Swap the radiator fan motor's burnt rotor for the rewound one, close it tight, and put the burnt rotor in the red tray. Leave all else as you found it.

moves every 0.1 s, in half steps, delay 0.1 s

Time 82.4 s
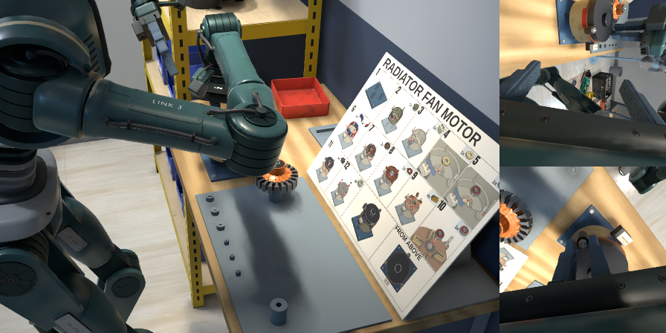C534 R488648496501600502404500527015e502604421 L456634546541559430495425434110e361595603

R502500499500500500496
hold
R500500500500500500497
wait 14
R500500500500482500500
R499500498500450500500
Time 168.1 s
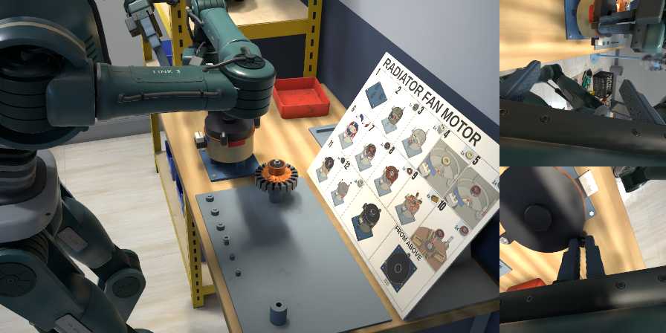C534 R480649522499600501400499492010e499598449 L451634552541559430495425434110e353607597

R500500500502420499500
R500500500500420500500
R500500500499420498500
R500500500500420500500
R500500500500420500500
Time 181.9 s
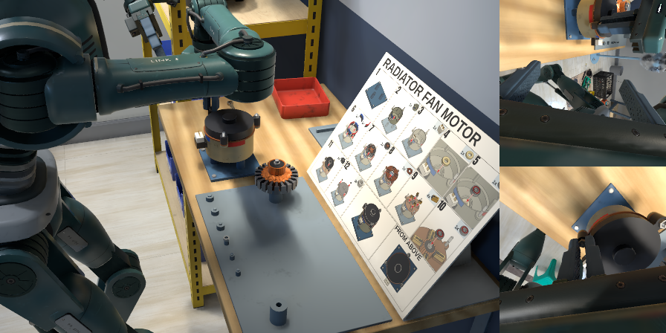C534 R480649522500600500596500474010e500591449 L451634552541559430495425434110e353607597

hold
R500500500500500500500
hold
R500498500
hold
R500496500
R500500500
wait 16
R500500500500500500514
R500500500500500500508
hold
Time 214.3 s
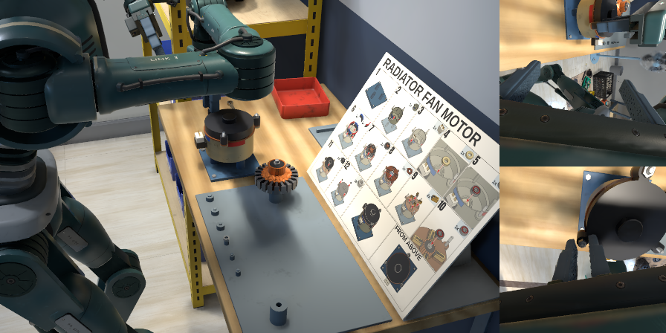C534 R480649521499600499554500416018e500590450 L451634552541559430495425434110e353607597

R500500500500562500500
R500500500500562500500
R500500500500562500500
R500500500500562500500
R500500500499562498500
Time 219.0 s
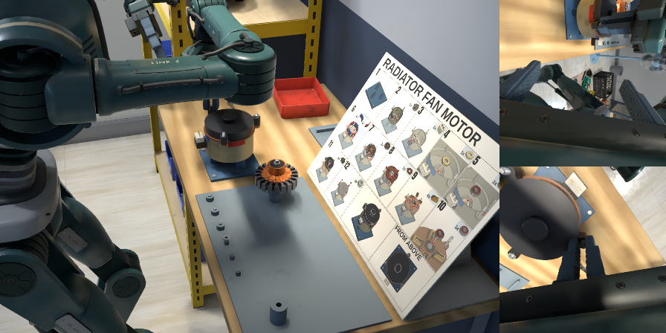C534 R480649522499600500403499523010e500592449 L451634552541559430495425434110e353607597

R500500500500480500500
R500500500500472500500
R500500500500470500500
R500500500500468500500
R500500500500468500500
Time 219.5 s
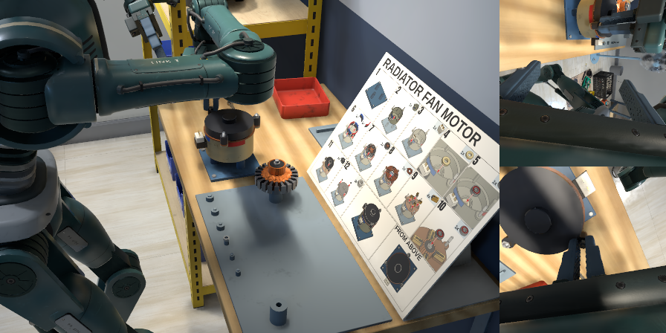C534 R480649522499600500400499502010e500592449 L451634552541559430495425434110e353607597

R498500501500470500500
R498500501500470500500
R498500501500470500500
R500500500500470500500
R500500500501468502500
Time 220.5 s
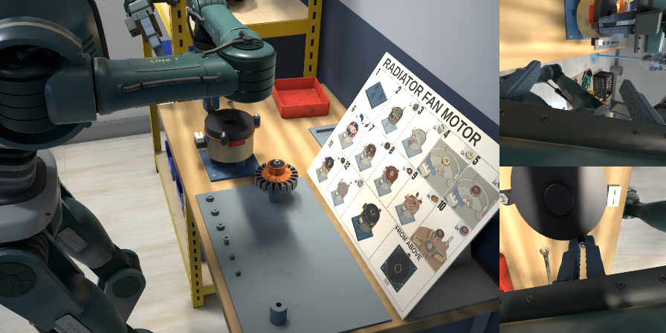C534 R480649522499600499416499446010e500591449 L451634552541559430495425434110e353607597

R498500501500470500500
R498500501501470502500
R498500501501476502500
R500500500500488500500
hold
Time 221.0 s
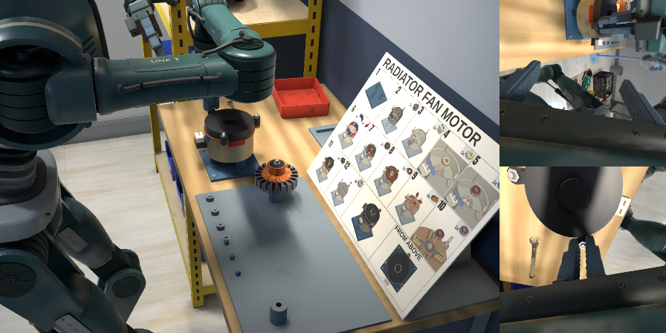C534 R480649522499600499432499427010e500591449 L451634552541559430495425434110e353607597

hold
R498500501500496500500
R498500501500470500500
R498500501501442502500
R500500500501426502500
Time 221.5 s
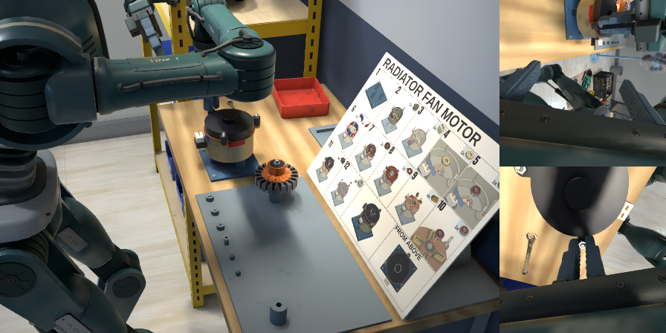C534 R480649522499600499444499417010e500591450 L451634552541559430495425434110e353607597

R500500500501424502500
R500500500500424500500
R500500500500426500500
R500500500500426500500
R500500500501426502500
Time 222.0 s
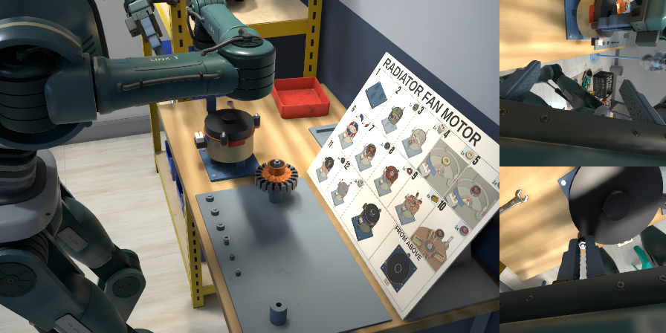C534 R480649522499600499510499400010e500591450 L451634552541559430495425434110e353607597

R500500500501424502500
R500500500500426500500
R500500500500426500500
R500500500500426500500
R500500500500424500500
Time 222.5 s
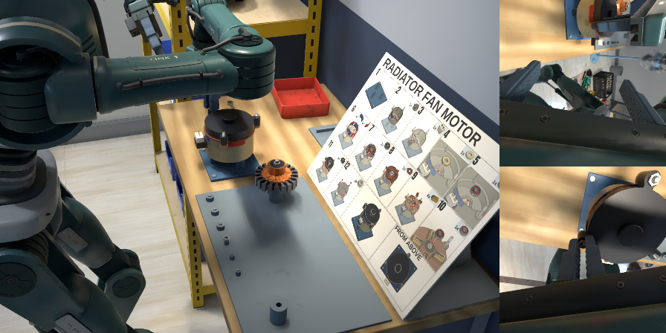C534 R480648522499600499572500430010e500590450 L451634552541559430495425434110e353607597

R500500500500426500500
R500500500500430500500
R500500500500456500500
hold
hold
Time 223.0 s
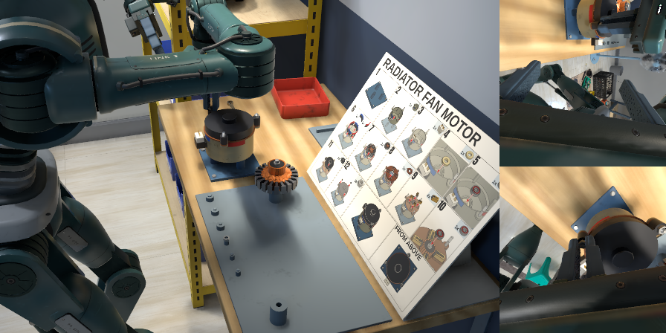C534 R480648522500600499597500478010e500590450 L451634552541559430495425434110e353607597

hold
R500500500500500500500
hold
R501498502
hold
hold
R500500500
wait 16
R500500500500500500508
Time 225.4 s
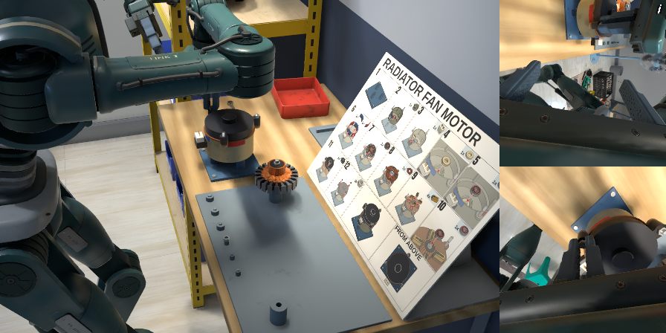C534 R480648522500600499597500478010e500590450 L451634552541559430495425434110e353607597

hold
hold
hold
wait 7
R500500500500514500500
R500500500500538500500
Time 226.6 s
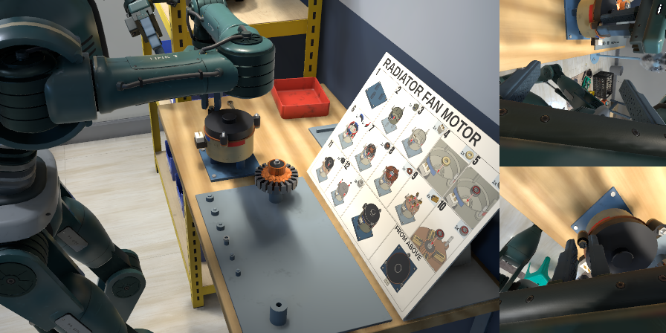C534 R480648522500600499597500477018e500590450 L451634552541559430495425434110e353607597

R499500498500556500500
R499500498500562500500
R500500500499562498500
R500500500499562498500
R500500500500562500500
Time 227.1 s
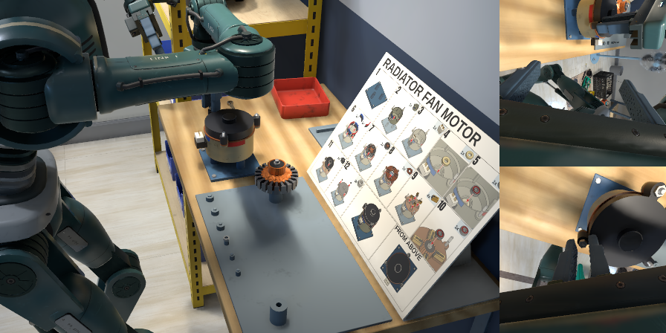C534 R480648522500600499572499431018e500590450 L451634552541559430495425434110e353607597

R502500499500562500500
R502500499500562500500
R500500500500562500500
R497500500500562500500
R499500498500562500500
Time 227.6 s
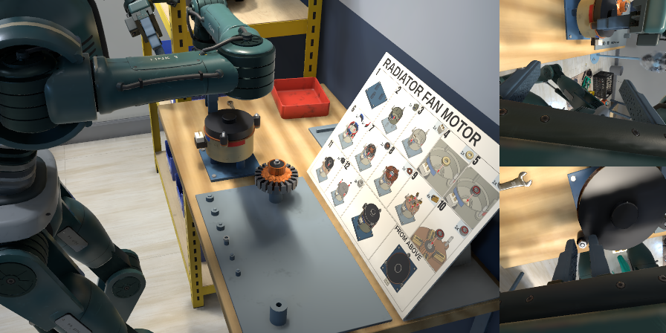C534 R480648522499600499522499402018e500590450 L451634552541559430495425434110e353607597

R500500500500562500500
R500500500498562501500
R500500500497562500500
R500500500499562498500
R501500502500560500500
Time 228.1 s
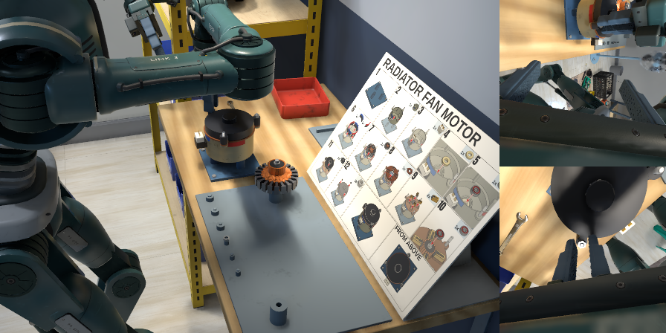C534 R480648522499600498465498406018e500591450 L451634552541559430495425434110e353607597

R500500500500562500500
R500500500499562498500
R500500500499562498500
R498500501500562500500
R500500500500562500500
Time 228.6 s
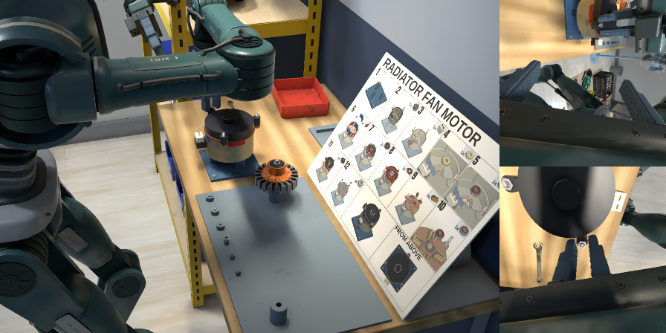C534 R480648522498600498419498441018e500591450 L451634552541559430495425434110e353607597

R500500500500562500500
R500500500499562498500
R500500500499562498500
R501500502500562500500
R500500500500562500500
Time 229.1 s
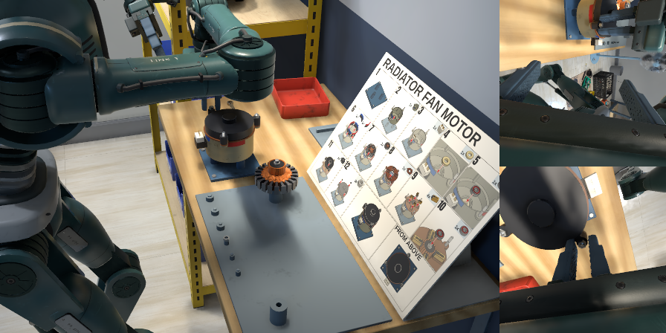C534 R480648522498600499400498495018e500591450 L451634552541559430495425434110e353607597

R502500499500548500500
R500500500500524500500
R500500500
hold
hold
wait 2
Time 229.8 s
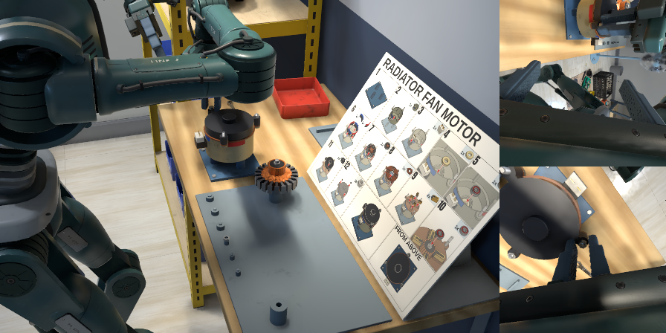C534 R480648522498600500403498523018e500591449 L451634552541559430495425434110e353607597

hold
R500500500500500500495
hold
R500500500500500500495
R500500500500500500496
hold
R500500500500500500497
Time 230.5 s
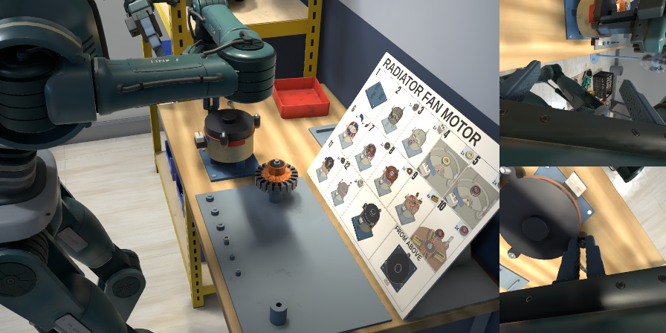C534 R480649522498600500403498523010e500591449 L451634552541559430495425434110e353607597

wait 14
R500500500500482500500
R500500500500450500500
R498500501500428500500
R498500501500420500500
R498500501501420502500
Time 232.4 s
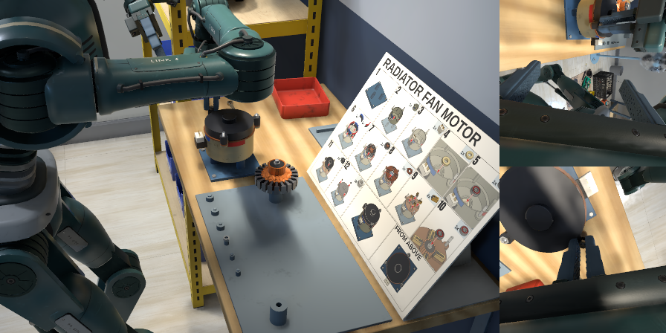C534 R480648522498600499400498492010e500591450 L451634552541559430495425434110e353607597

R500500500501420502500
R500500500501420502500
R498500501501418502500
R498500501501420502500
R500500500501420502500
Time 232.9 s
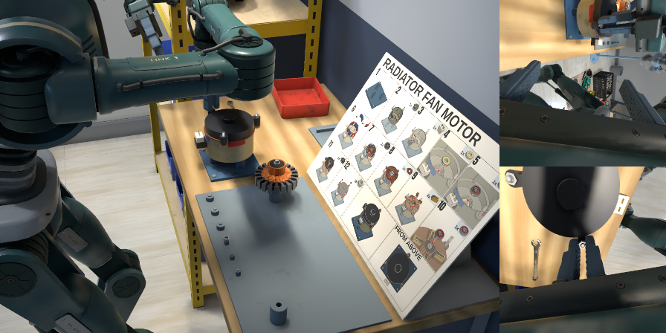C534 R480648522499600498433498426010e500591450 L451634552541559430495425434110e353607597

R500500500501420502500
R500500500501418502500
R500500500502420499500
R500500500502420499500
R500500500501420502500
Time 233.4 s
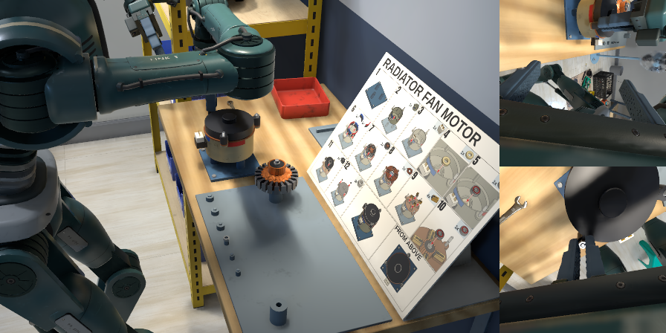C534 R480648522499600499501499400010e500590450 L451634552541559430495425434110e353607597

R500500500500420503500
R500500500500418500500
R500500500500420500500
R500500500500420500500
R500500500501420502500
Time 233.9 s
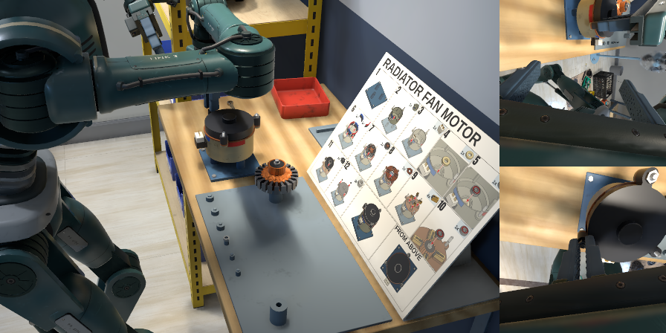C534 R480648522500600499569499428010e500590450 L451634552541559430495425434110e353607597

R500500500501420502500
R500500500500438500500
R500500500500470500500
R500500500500492500500
hold
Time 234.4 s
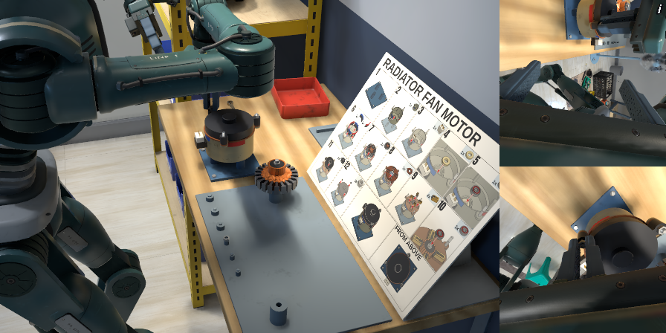C534 R480648522500600499597500477010e500590450 L451634552541559430495425434110e353607597

hold
hold
R500498500
hold
hold
R500500500
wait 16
R500500500500500500507
hold
hold
hold
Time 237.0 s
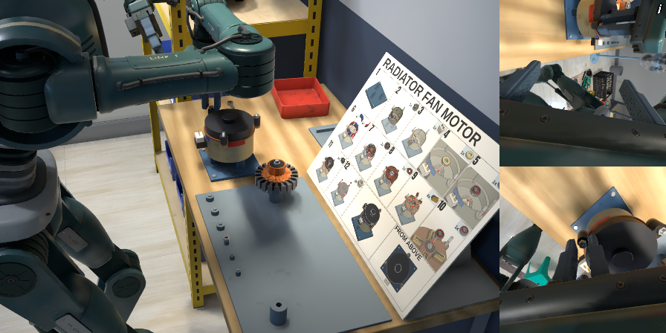C534 R480648522500600499597500478017e500590450 L451634552541559430495425434110e353607597

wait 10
R500500500500514500500
R500500500500538500500
R500500500500556500500
R500500500500562500500
R500500500499562498500
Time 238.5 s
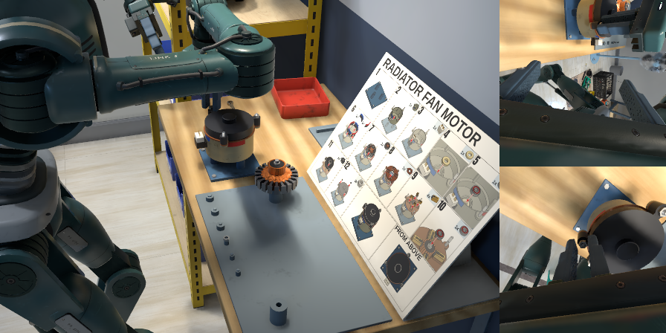C534 R480648522500600499586500450017e500590450 L451634552541559430495425434110e353607597

R502500499499562498500
R499500498500562500500
R499500498500562500500
R500500500500564500500
R500500500500562500500
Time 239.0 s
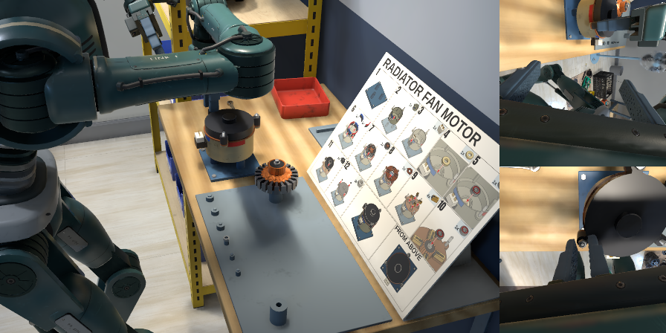C534 R480648522500600499545499411017e500590450 L451634552541559430495425434110e353607597

R500500500500562500500
R500500500500562500500
R500500500498562501500
R500500500498562501500
R500500500499562498500
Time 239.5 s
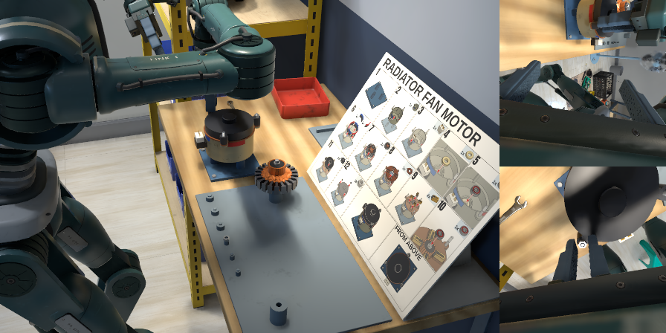C534 R480648522498600499488498401017e500590450 L451634552541559430495425434110e353607597

R500500500499562498500
R500500500499562498500
R500500500500562500500
R500500500500562500500
R500500500500562500500
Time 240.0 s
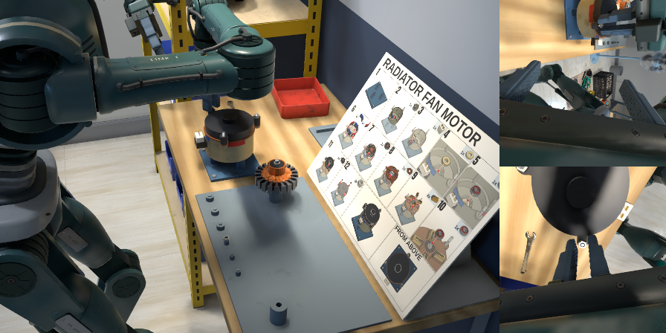C534 R480648522498600499435498424017e500590450 L451634552541559430495425434110e353607597

R500500500499562498500
R500500500499562498500
R500500500500562500500
R500500500500562500500
R500500500500562500500
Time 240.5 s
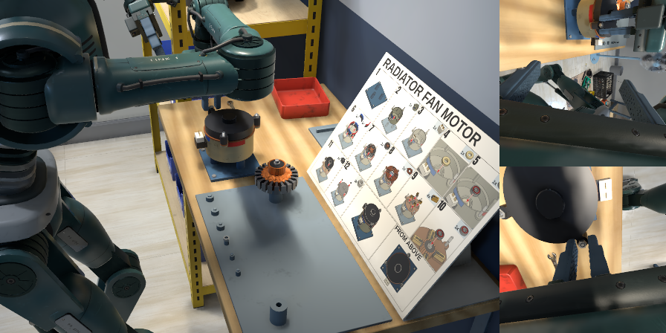C534 R480648522498600499404498472017e500591450 L451634552541559430495425434110e353607597

R498500501499562498500
R500500500499562498500
R500500500500548500500
R500500500500524500500
hold
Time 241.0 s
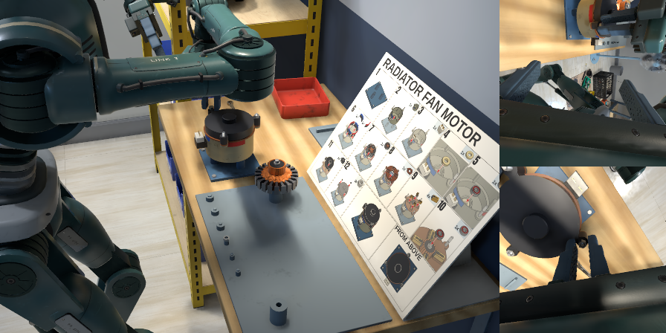C534 R480648522498600500402498522017e500591449 L451634552541559430495425434110e353607597

hold
hold
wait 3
R502500499500500500495
hold
R500500500500500500496
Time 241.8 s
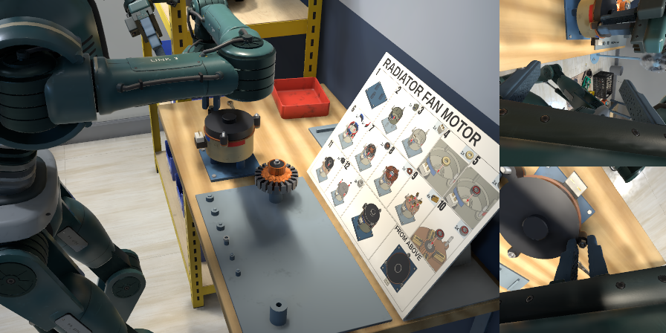C534 R480648522498600499403499522012e500591450 L451634552541559430495425434110e353607597

R500500500500500500497
hold
R500500500500500500497
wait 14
R500500500500482500500
R500500500501450502500
R500500500501428502500
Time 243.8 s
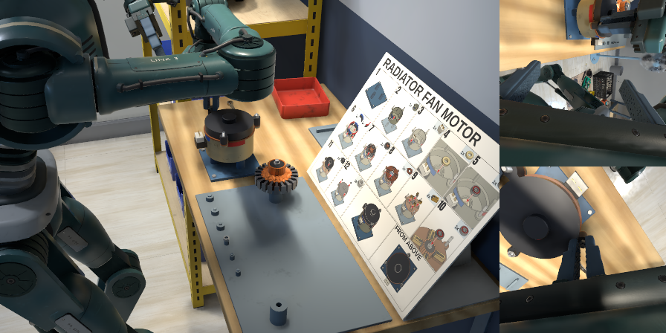C534 R480648522499600499402499517010e500591450 L451634552541559430495425434110e353607597

R500500500501420502500
R500500500500420500500
R500500500500420500500
R500500500501420502500
R500500500501420502500
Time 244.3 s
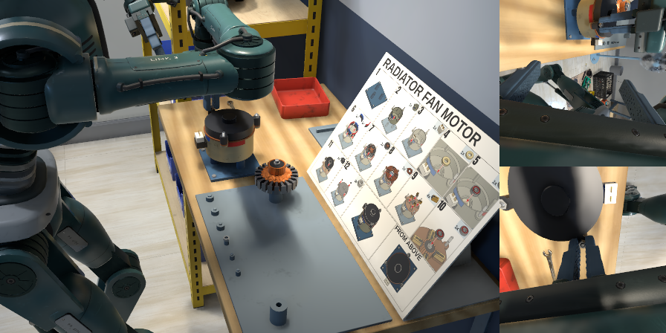C534 R480648522499600499414498449010e500590450 L451634552541559430495425434110e353607597

R500500500501420502500
R500500500500420500500
R500500500500418500500
R500500500501420502500
R500500500501422502500
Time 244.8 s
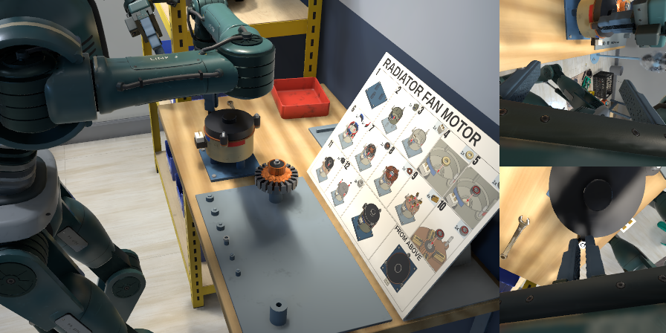C534 R480648522499600498472498404010e500590450 L451634552541559430495425434110e353607597

R500500500501420502500
R500500500500420500500
R500500500500420500500
R500500500500420500500
R500500500501420502500
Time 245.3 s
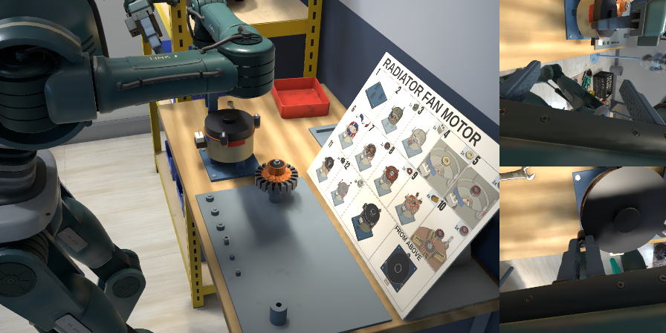C534 R480648522500600498545499411010e500590450 L451634552541559430495425434110e353607597

R500500500501420502500
R500500500501420502500
R500500500500420500500
R500500500500438500500
R500500500500470500500
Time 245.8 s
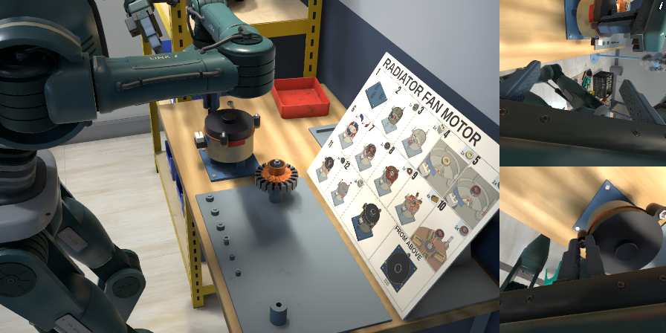C534 R480648522500600499594500465010e500590450 L451634552541559430495425434110e353607597

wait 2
R500500500500500500500
hold
R500498500
R500496500
hold
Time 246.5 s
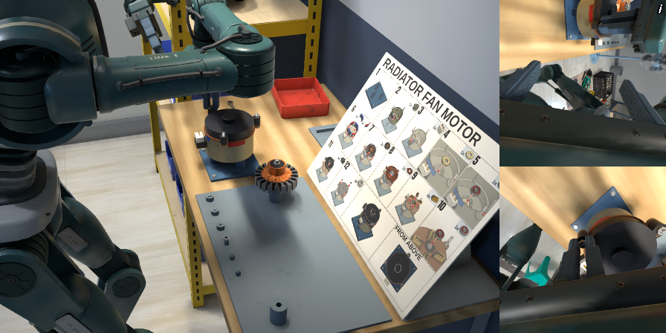C534 R480648522500600499598500478010e500589450 L451634552541559430495425434110e353607597

R500498500
hold
R500498500
hold
R500498500
hold
R500498500
R500498500
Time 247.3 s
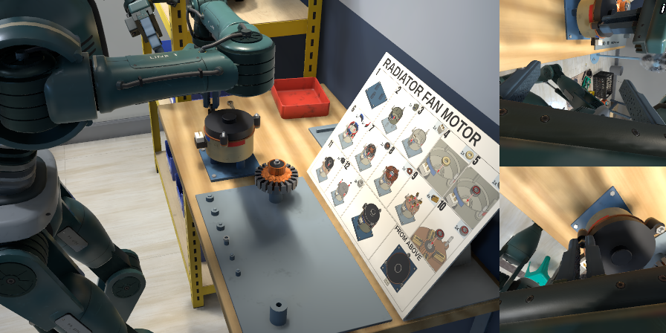C534 R480647522500600499598500478010e500589450 L451634552541559430495425434110e353607597

hold
hold
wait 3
R501488494502502499500
R502476483502508499500
R505476459502518499500
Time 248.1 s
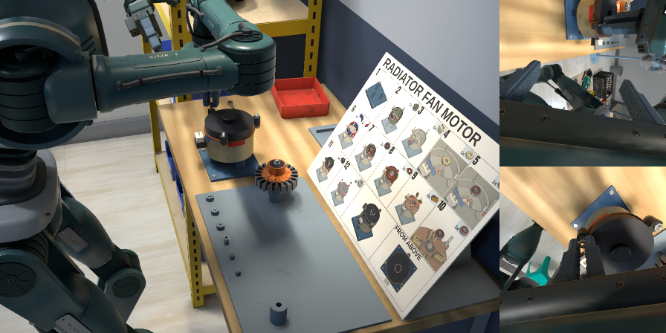C534 R480645521500600500597500477010e500588449 L451634552541559430495425434110e353607597

R508486437501528502500
R513496425501534502500
R517502419500534500500
R516504415500534500500
R512502410498534501500
